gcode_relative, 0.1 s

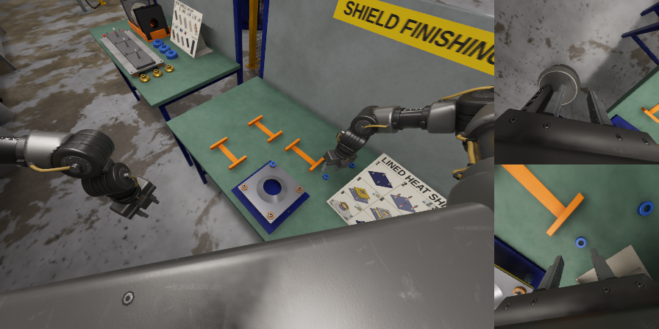R 451 -453 87, 0 0 -100, -4 -100 0, 51. L 361 279 191, 0 0 -100, 82 -57 0, 42. Base. Head -10 58. Camera 118 -12 771, 52 -9 -85, -17 -98 0

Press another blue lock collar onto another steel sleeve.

T1 G91 G1 X-0.2 Y-1.8 Z-0.9 A-0.1 B0.1 C0.2 S50.5
T2 G91 G1 X-0.1 Y-0.3 Z0.1
